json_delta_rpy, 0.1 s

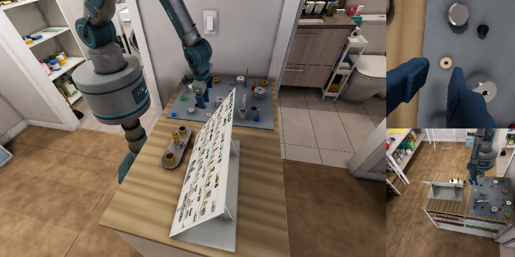R 538 -82 107, 3 21 -98, 13 97 22, 29. Base. Camera 694 -761 615, -23 68 -70, 97 25 -8

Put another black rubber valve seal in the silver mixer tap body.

{"arm": {"position": {"x": 16.6, "y": 11.7, "z": 1.0}}}
